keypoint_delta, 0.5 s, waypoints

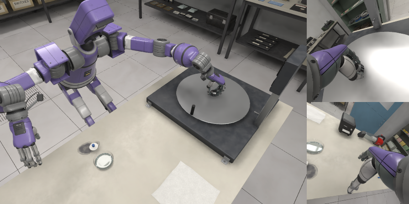R -422 680 395, 0 100 0, 36 0 -93, 96, tips 15 -12 123, 21 106 124, 4 106 125, -13 107 122. L 345 752 796, 0 100 0, -100 0 -2, 33, tips 15 -23 124, 21 -71 126, 4 -71 125, -12 -66 122. Camera 830, 1 72 69, 100 -2 0

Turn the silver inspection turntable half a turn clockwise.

R500500500 L499482502488500496514500498t500506500i500493500m500494500r500487500
